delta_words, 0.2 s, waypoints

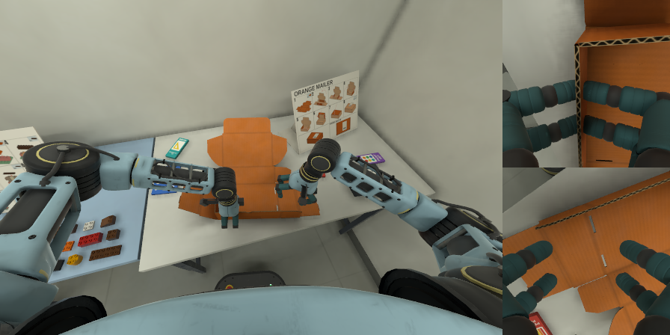R 141 537 270, -19 98 -1, -94 -18 28, 59, tips 19 -38 120, 19 38 120, -19 38 120, -19 -38 120. L -72 613 227, 1 100 -4, -3 4 100, 0, tips 19 3 105, 19 -10 106, -19 -10 105, -19 3 104. Base. Head -4 54. Camera 652, 0 81 59, 100 0 0

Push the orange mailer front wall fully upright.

R right 14 down 8 near 12 tipnear 5 cw 22 tipleft 1 open 1t500500500i500500500m500500500r500500500 L down 6 tipaway 0t500494496i500513490m500510493r500491494 B500500500
